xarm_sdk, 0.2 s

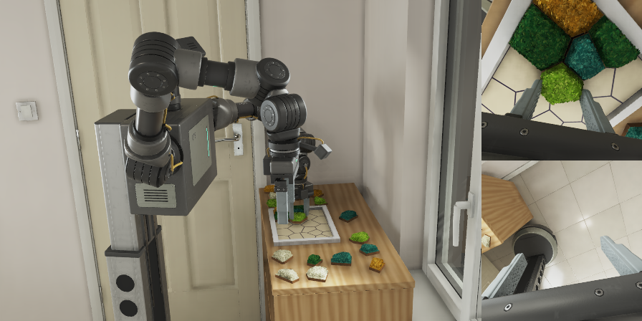R 449 -446 433, 0 0 -100, 0 -100 0, 110. L 375 440 37, 0 0 -100, 78 62 0, 57. Base. Camera 600 -1557 895, -21 93 -30, 98 20 -5
right.set_servo_cartesian([448.7, -446.3, 433.1, -180.0, 0.0, 0.0])
right.set_gripper_position(850)
left.set_servo_cartesian([375.3, 440.4, 37.1, 180.0, -0.1, 128.3])
left.set_gripper_position(437)
base.move(0.0, 0.0, 0.0)

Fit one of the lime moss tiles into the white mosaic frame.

right.set_servo_cartesian([448.7, -446.5, 433.0, -180.0, 0.0, 0.0])
left.set_servo_cartesian([374.7, 441.1, 34.0, 179.9, 0.0, 128.3])
left.set_gripper_position(343)
base.move(0.1, 0.0, 0.0)
